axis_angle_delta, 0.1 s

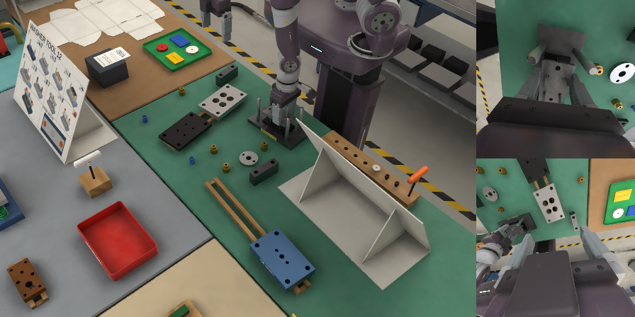R 318 -203 1152, 0 0 -100, 0 -100 0, 94. L 241 48 924, 0 0 -100, 99 10 0, 56. Base. Camera 1082 843 1974, -43 -52 -74, -78 63 0

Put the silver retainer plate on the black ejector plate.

right position: 0.0 0.0 0.0
left position: 0.0 0.0 -0.3; rotation: -0.94 -0.33 0.04 0.1; gripper: 4.6
base: 0.0 0.0 0.0
